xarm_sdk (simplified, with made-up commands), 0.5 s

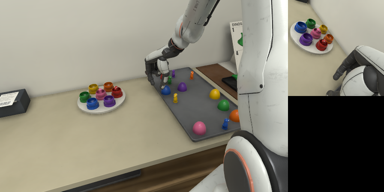R 624 -251 100, 1 0 -100, 98 17 1, 17, tips 21 40 177, 21 94 179, 9 61 105, -14 57 94, -31 55 85. Base. Camera 42 215 521, 70 -47 -55, -59 -81 -6
arm.set_servo_cartesian([623.6, -250.8, 100.1, 179.5, 0.1, 100.0])
arm.set_gripper_position(105)
arm.move_thumb(21.1, 39.6, 177.0)
arm.move_index(21.3, 94.2, 178.5)
arm.move_middle(9.3, 61.3, 104.8)
arm.move_ring(-14.4, 56.8, 93.5)
arm.move_little(-30.7, 55.0, 84.7)
base.move(0.0, 0.0, 0.0)

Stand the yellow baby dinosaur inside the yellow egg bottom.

arm.set_servo_cartesian([561.9, -309.1, 84.6, 180.2, -0.1, 100.1])
arm.set_gripper_position(103)
arm.move_thumb(21.2, 39.1, 177.0)
arm.move_index(21.6, 94.1, 178.5)
arm.move_middle(9.2, 61.4, 105.1)
arm.move_ring(-14.5, 56.8, 93.5)
arm.move_little(-29.8, 55.2, 84.1)
